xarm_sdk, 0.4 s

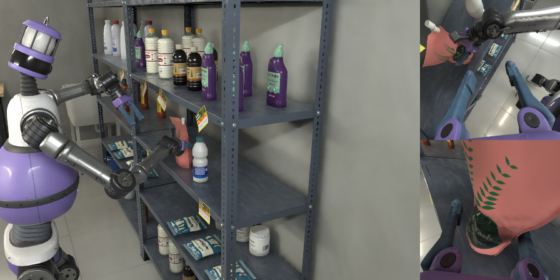R 682 -16 105, 62 72 -31, 76 -65 0, 100. L 453 -34 264, 45 -36 -82, -71 -69 -9, 60. Camera 10 -1708 729, 41 86 -31, 90 -44 -1
right.set_servo_cartesian([681.8, -15.6, 104.8, -179.8, -72.2, 49.0])
right.set_gripper_position(847)
left.set_servo_cartesian([453.2, -33.8, 264.4, -173.9, -34.5, -49.3])
left.set_gripper_position(513)

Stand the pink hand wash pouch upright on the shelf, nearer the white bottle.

right.set_servo_cartesian([666.6, -42.1, 104.2, -179.8, -72.1, 49.0])
left.set_servo_cartesian([453.2, -33.6, 264.4, -173.9, -34.5, -49.3])
